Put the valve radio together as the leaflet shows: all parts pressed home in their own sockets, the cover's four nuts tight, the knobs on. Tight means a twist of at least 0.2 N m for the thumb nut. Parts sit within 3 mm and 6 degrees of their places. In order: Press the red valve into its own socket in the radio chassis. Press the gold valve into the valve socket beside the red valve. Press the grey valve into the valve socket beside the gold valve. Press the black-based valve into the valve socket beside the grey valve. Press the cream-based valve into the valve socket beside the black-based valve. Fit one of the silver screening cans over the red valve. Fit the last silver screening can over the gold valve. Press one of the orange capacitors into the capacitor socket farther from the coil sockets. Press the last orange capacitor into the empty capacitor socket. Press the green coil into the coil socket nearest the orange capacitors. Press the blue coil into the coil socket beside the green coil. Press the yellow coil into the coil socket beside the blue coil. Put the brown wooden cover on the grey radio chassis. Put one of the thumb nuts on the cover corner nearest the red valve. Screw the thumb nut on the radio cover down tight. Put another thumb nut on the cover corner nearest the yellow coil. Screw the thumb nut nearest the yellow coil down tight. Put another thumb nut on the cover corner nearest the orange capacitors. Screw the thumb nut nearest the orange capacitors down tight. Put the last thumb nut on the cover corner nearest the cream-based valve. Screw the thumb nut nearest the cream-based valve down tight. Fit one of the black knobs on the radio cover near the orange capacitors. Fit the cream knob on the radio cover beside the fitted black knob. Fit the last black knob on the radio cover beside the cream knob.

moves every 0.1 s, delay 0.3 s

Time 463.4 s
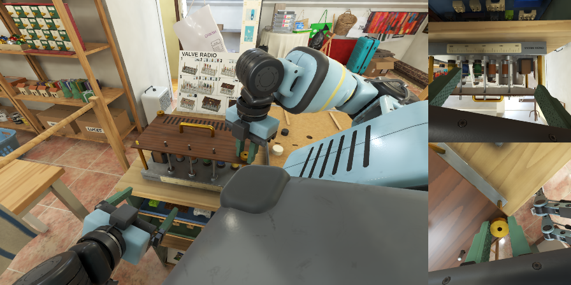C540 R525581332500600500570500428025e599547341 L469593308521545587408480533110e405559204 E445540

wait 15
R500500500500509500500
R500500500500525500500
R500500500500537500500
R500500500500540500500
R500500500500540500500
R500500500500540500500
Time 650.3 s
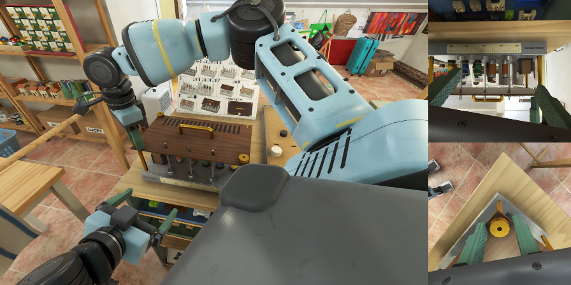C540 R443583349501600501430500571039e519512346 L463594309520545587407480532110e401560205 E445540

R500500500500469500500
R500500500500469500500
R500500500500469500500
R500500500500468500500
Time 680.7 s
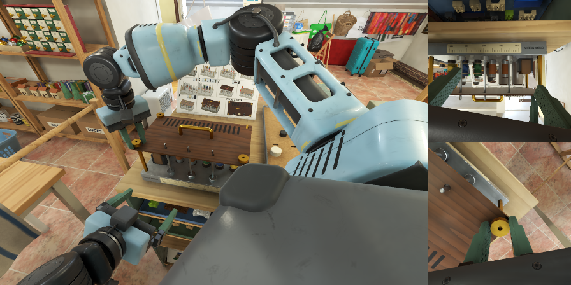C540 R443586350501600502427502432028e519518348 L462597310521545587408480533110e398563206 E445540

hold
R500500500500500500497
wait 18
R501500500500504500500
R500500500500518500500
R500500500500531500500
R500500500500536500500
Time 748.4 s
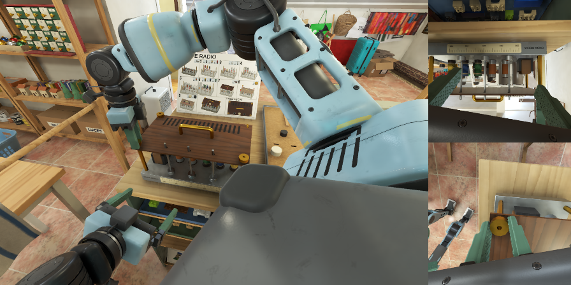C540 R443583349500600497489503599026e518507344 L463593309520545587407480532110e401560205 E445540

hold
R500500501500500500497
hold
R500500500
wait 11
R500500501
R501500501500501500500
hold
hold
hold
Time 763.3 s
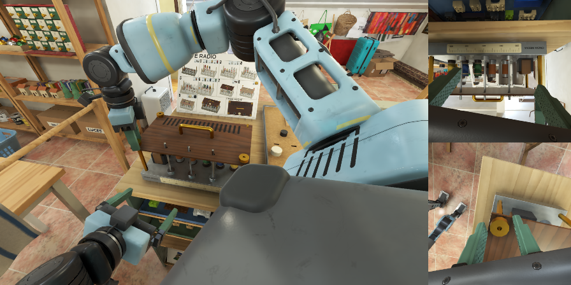C540 R443583349501600499475501597039e517508344 L463593309520545587407480532110e401559205 E445540

R500500500500469500500
R500499500499469500500
R500500500499469500500
R500500501500469501500
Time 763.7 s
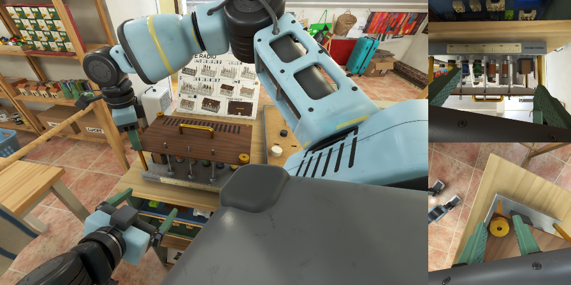C540 R443583349501600499452501588039e517509344 L463593309520545587407480532110e401559205 E445540

R500500501500469501500
R500500500500469500500
R500500500500469500500
R500500499500469500500
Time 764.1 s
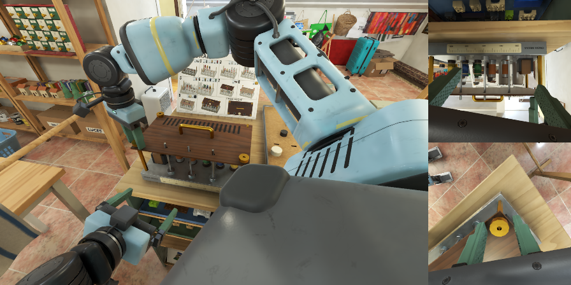C540 R443583349501600499418501557039e518511346 L463593309520545587407480532110e401559205 E445540

R500500499500469500500
R501500500500469500500
R500500500499469500500
R500500500499469500500
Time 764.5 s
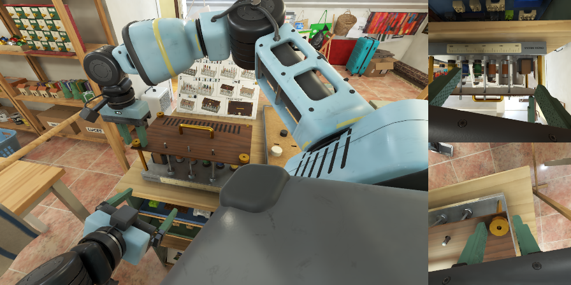C540 R449583348501600500401501515039e524513345 L468594308521545587408480533110e405561204 E445540

R500501500500469500500
R500500500500469500500
R500500500500469500500
R500500500500476500500
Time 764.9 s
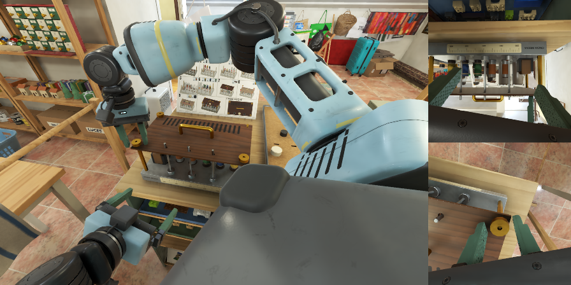C540 R443582349501600499405501469039e519514347 L463593309520545587407480532110e401559205 E445540

R500500500500488500500
hold
hold
hold
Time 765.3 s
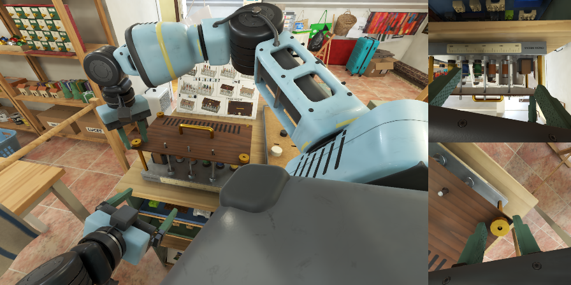C540 R444582349501600500427501432039e519515348 L463593309520545587407480532110e401559205 E445540

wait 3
R499500499500500500497
hold
R500500500500500500497
hold
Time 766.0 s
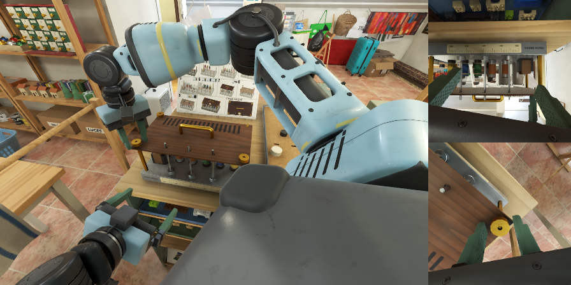C540 R444582349501600500428501430039e519515348 L463593309520545587407480532110e401559205 E445540

R500500500500500500497
R500500500
R500500500500500500497
hold
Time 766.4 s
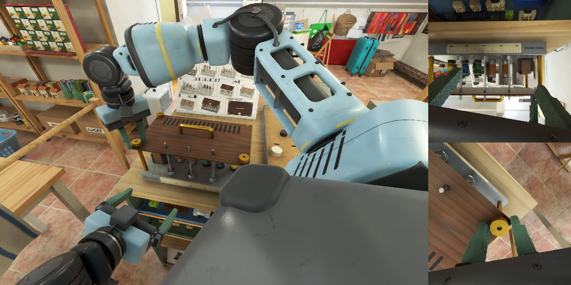C540 R443582349501600500428501430030e519515348 L463593309520545587407480532110e401559205 E445540

R500500500500500500497
hold
R500500500500500500497
hold
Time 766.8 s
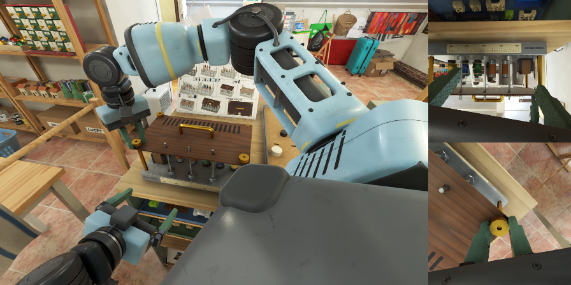C540 R443582349501600500428501430026e519515348 L463593309520545587407480532110e401559205 E445540

hold
R500500500500500500497
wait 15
R500500500500508500500
R500500500500523500500
R500500500500534500500
R500500500500537500500
R500500500500538500500
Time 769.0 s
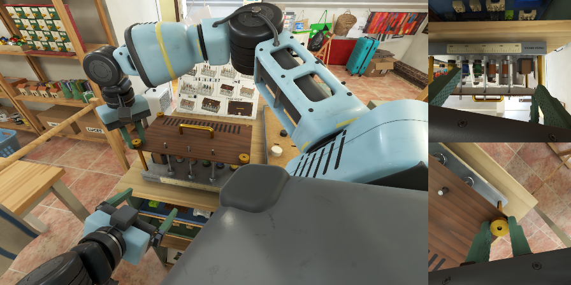C540 R443582349501600500423501437026e519515348 L463593309520545587407480532110e401559205 E445540

R500500500500538500500
R500500500501532499500
R500500500501522499500
R500500500500515500500
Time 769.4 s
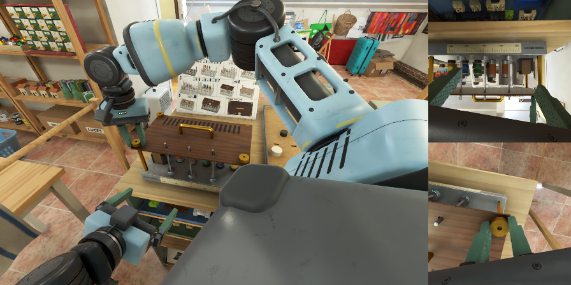C540 R443583349501600499401500486026e519513347 L463593309520545587407480532110e401559205 E445540

R500500500500513500500
R500500500500513500500
R500500500500513500500
R500500500500513500500
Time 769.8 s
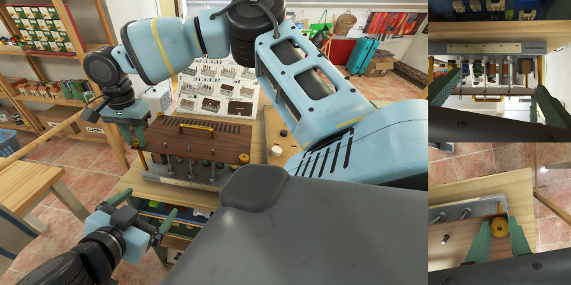C540 R443583349501600499402501518026e518511346 L463593309520545587407480532110e401559205 E445540

R500500500500513500500
R500500500500513500500
R500500500500518500500
R500500500500527499500
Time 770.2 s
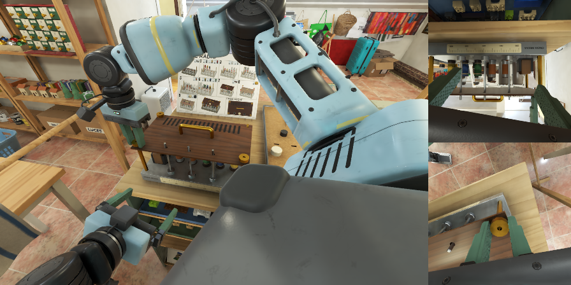C540 R443583349501600499407501536026e518510345 L463593309520545587407480532110e401559205 E445540

R500500500500535499500
R500500500500538500500
R500500500500538500500
R500500500500537499500
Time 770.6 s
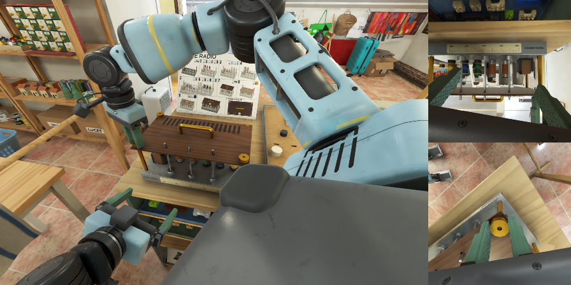C540 R443583349501600499423502564026e517508344 L463593309520545587407480532110e401559205 E445540

R500500500500529499500
R500500500500515500500
hold
hold
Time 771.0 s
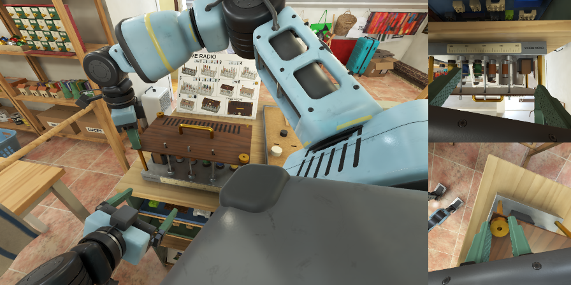C540 R443583349501600499468501595026e517506343 L463593309520545587407480532110e401559205 E445540

R500500500500500500514e502507504
hold
hold
hold
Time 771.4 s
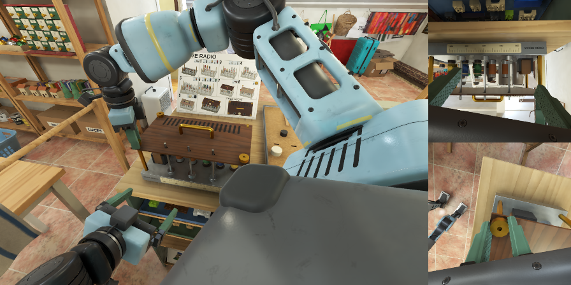C540 R449584348500600499476501597025e522507341 L468594308521545587408480533110e405561204 E445540

hold
hold
hold
hold
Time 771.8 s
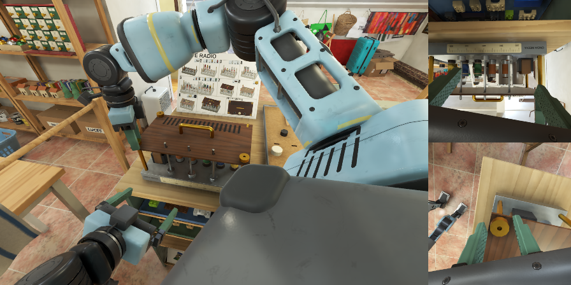C540 R449583348500600499476501597039e523508342 L468594308521545587408480533110e405560204 E445540

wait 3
R500500500500500500497
hold
R500500500500500500497
hold
R500500500500500500497
hold
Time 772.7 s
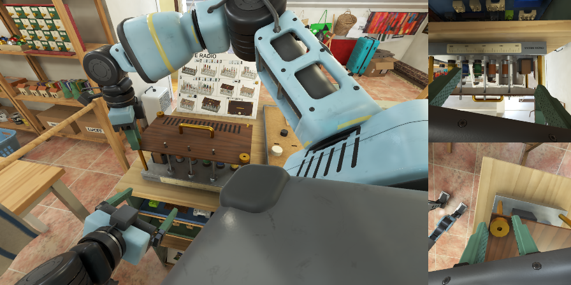C540 R449583348500600499476501597036e523508342 L468594308521545587408480533110e405560204 E445540

R500500500500500500497
hold
R500500500500500500497
hold
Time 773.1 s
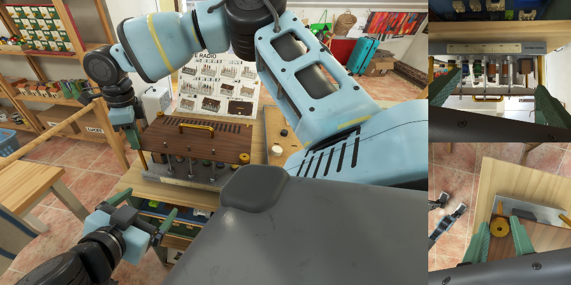C540 R449583348500600499476501597031e523508342 L468594308521545587408480533110e405560204 E445540

R500500500500500500497
hold
R500500500500500500497
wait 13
R500500500500500500514
hold
hold
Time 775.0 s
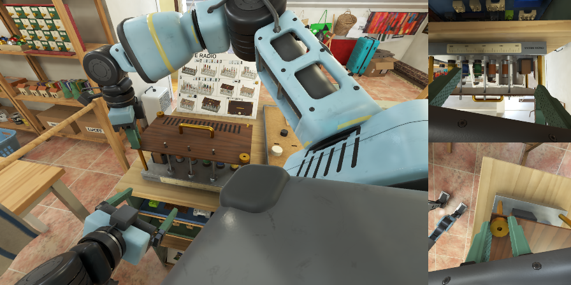C540 R449583348500600499476501597025e523508342 L468594308521545587408480533110e405560204 E445540

hold
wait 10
R500500500500493500500
R500500500500481500500
R500500500500472500500
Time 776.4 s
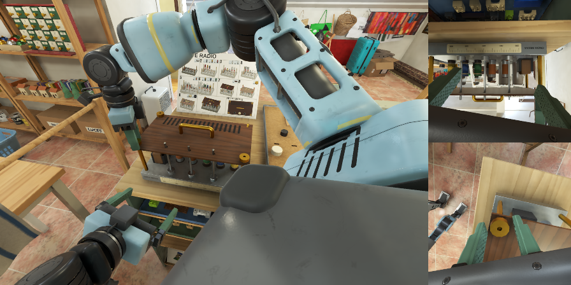C540 R449583348500600499476501597039e523508342 L468594308521545587408480533110e405560204 E445540

R500500500500469500500
R500500500500469500500
R500500500499469500500
R500500500499469500500
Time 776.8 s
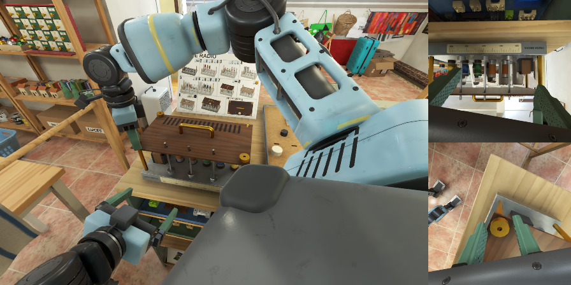C540 R449583348501600499453501588039e523510343 L468594308521545587408480533110e405560204 E445540

R501500501500469500500
R500500500500469501500
R500500500500469501500
R500500500500469500500
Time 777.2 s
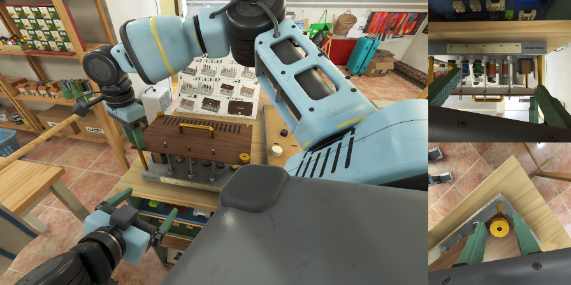C540 R449583348501600499418502558039e524512344 L468594308521545587408480533110e405560204 E445540

R500500500500469500500
R500500500499469500500
R500500500499469500500
R500500500500469500500
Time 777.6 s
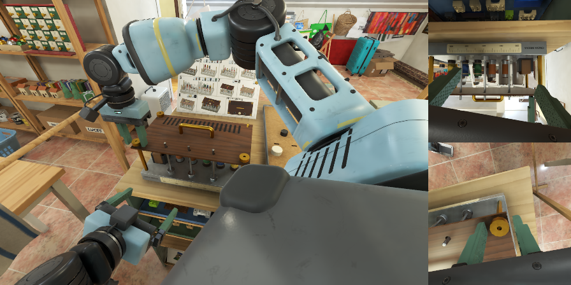C540 R449583348501600499401501515039e524513345 L468594308521545587408480533110e405560204 E445540

R500500500500468500500
R500500500500468500500
R500501500500469500500
R500500500500469500500
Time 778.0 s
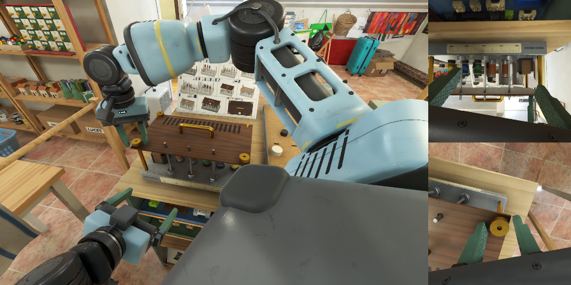C540 R449583348501600499405501469039e525515346 L468594308521545587408480533110e405560204 E445540

R500500500500469500500
R500500500500469500500
R500500500499469500500
R500500500499469500500
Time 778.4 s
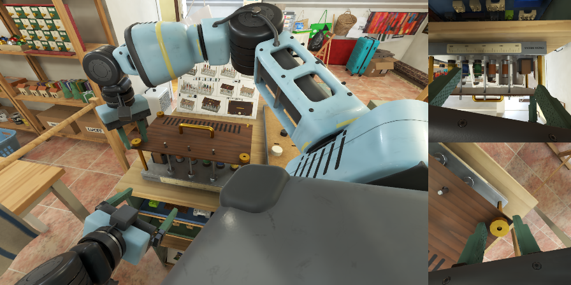C540 R449583348501600500429501429039e525517346 L468594308521545587408480533110e405560204 E445540

R500500501500469501500
R500500500500469501500
R500500500500469500500
R500500500500469500500
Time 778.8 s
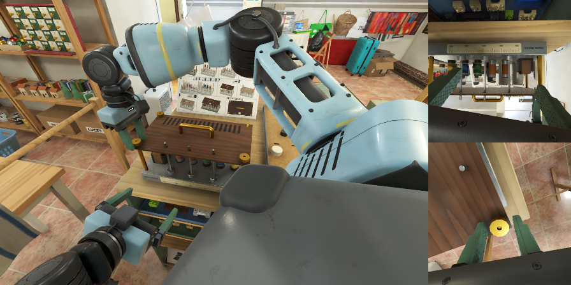C540 R449583348502600499468500405039e525518347 L468594308521545587408480533110e405560204 E445540

R499500500500476500500
R500500500500488500500
R500500499
hold
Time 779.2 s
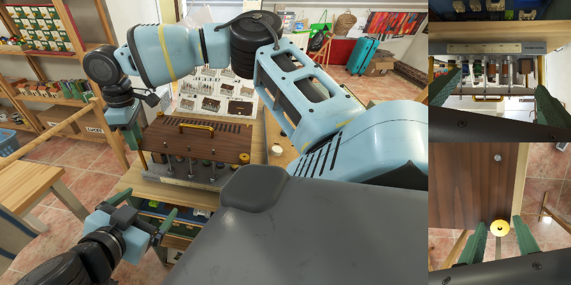C540 R449583348501600500514500401039e525519348 L468594308521545587408480533110e405560204 E445540

hold
hold
hold
hold
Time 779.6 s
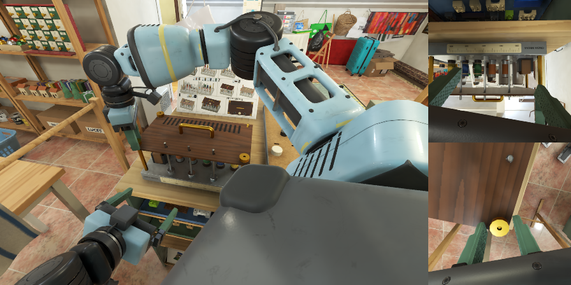C540 R449583348501600500525500403039e525519348 L468594308521545587408480533110e405560204 E445540

R500500500500500500497
hold
R500500500500500500497
hold
R500500500500500500497
hold
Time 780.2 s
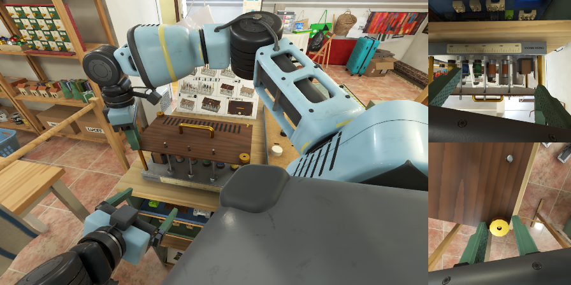C540 R449583348501600500525500403036e525519348 L468594308521545587408480533110e405560204 E445540

R500500500500500500497
hold
R500500500500500500497
hold
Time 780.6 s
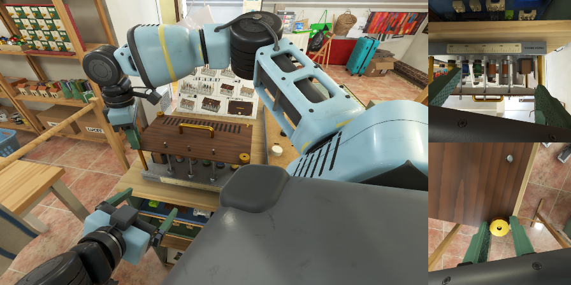C540 R449583348501600500525500403030e525519348 L468594308521545587408480533110e405560204 E445540

R500500500500500500497
hold
R500500500500500500497
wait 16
R500500500500504500500
R500500500500510500500
R500500500500514500500
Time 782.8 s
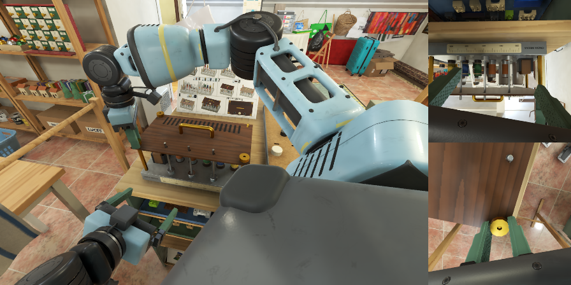C540 R449583348501600500525500403025e525519348 L468594308521545587408480533110e405560204 E445540

R500500500500516500500
R500500500500516500500
R500500500500516500500
R500500500500515500497
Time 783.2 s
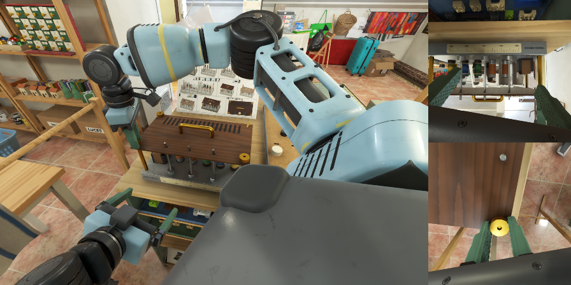C540 R449583348501600500513500401026e525519347 L468594308521545587408480533110e405560204 E445540

R500500500500515500500
R500500500500516500500
R500500500500514500500
R500500500500510500500
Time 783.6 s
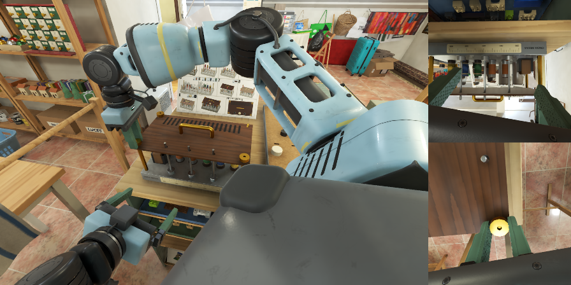C540 R449583348501600500490500401025e525518347 L468594308521545587408480533110e405560204 E445540

R500500500500507500500
R500500500500506500500
R500500500500505500500
R500500500500505500500
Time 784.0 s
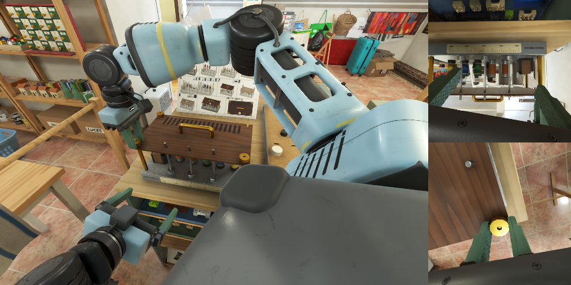C540 R449583348501600500471500404026e525517347 L468594308521545587408480533110e405560204 E445540

R500500500500505500500
R500500500500506500500
R500500500500506500500
R500500500500508500500
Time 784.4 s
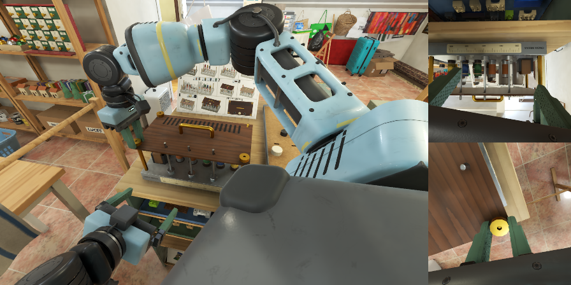C540 R449583348501600500464500407025e525516347 L468594308521545587408480533110e405560204 E445540

R500500500500511500500
R500500500500514499500
R500500500500516499500
R500500500500516500500
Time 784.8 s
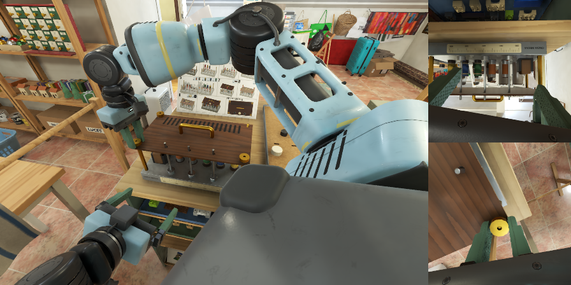C540 R449583348501600500455500411025e525516346 L468594308521545587408480533110e405560204 E445540

R500500500500516500500
R500500500500513500500
hold
hold
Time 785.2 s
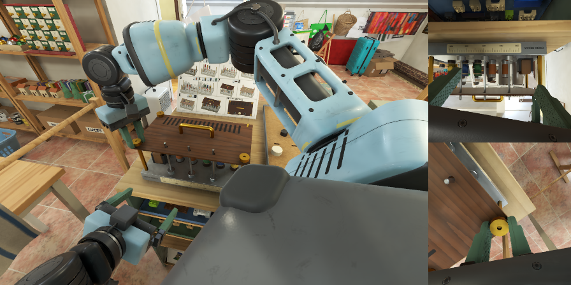C540 R449583348501600499437500423025e524515346 L468594308521545587408480533110e405560204 E445540

hold
R500500500500509500500
R500500500500524500500
R500500500500535500500
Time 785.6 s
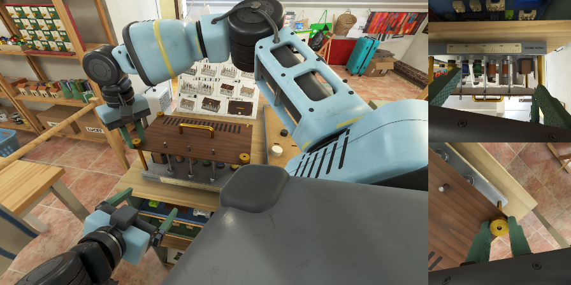C540 R449583348501600499428501430025e524515346 L468594308521545587408480533110e405560204 E445540

R500500500501539500500
R500500500501539500500
R500500500500540500500
R500500500500540499500
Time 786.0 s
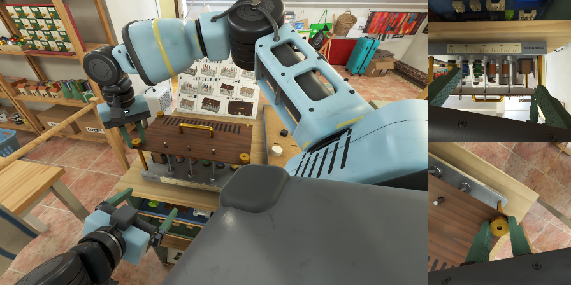C540 R449583348501600499411500455025e524513345 L468594308521545587408480533110e405560204 E445540

R500500500500539499500
R500500500500539500500
R500500500500540500500
R500500500500540499500
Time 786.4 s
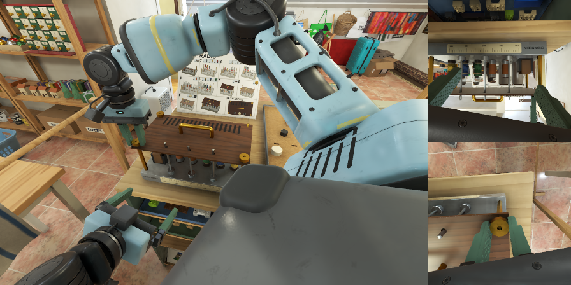C540 R449583348501600499401501512025e523510343 L468594308521545587408480533110e405560204 E445540

R500500500501539499500
R500500500500531500500
R500500500500516500500
hold
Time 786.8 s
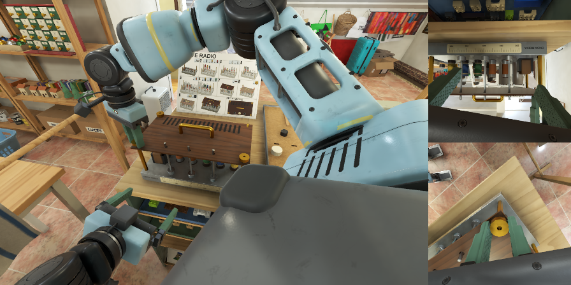C540 R449583348501600498423501564025e523507341 L468594308521545587408480533110e405560204 E445540

hold
R500500500500500500515
hold
hold
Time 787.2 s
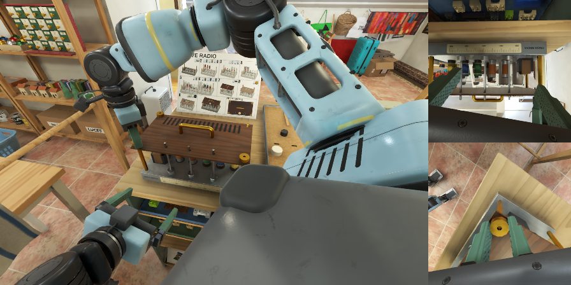C540 R449583348500600499444501583025e523507341 L468594308521545587408480533110e405560204 E445540

hold
hold
hold
hold
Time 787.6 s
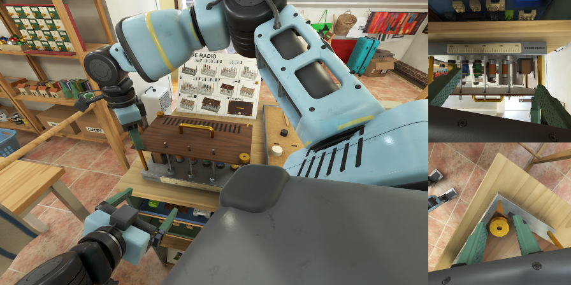C540 R449583348500600499444501583040e523507341 L468594308521545587408480533110e405560204 E445540

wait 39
R500500500500508500500e502506504
R500500500500516500500
R500501501500519500500e501503502
R499500500500519500500
R500500500500520500500e500501501
R500499499500519500500
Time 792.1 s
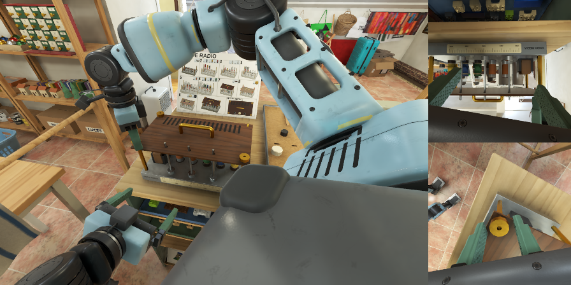C540 R449583348500600499457501590040e523508342 L468594308521545587408480533110e405560204 E445540

R500500500500511500500
hold
R500500500
hold
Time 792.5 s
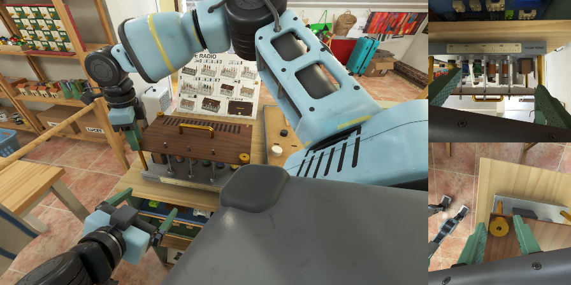C540 R449584348500600499484501599040e523508342 L468594308521545587408480533110e405560204 E445540

R500500500500500500497
hold
R500500500500500500497
hold
R500500500500500500497
